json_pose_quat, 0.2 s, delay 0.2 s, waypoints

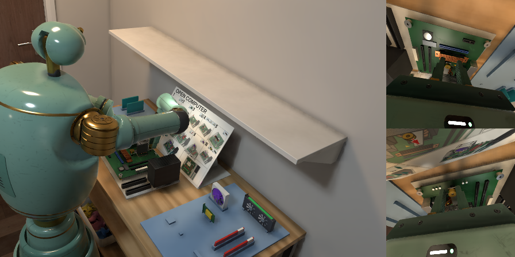R 500 -32 61, -27 8 -96, -28 -96 0, 25. L 338 12 102, 28 -9 -96, 28 96 0, 27. Base. Camera -403 -942 964, 67 51 -53, 66 -75 11
{"right": {"position": [0.500, -0.032, 0.061], "rotation": [0.020, -0.980, 0.138, 0.142], "gripper": 0.025}, "left": {"position": [0.338, 0.012, 0.102], "rotation": [0.147, 0.139, 0.979, -0.023], "gripper": 0.027}, "base": [0.000, 0.000, 0.000]}

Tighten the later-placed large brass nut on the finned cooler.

{"right": {"position": [0.492, -0.027, 0.062], "rotation": [0.023, -0.980, 0.139, 0.144], "gripper": 0.024}, "left": {"position": [0.338, 0.012, 0.103], "rotation": [0.145, 0.136, 0.980, -0.022]}}
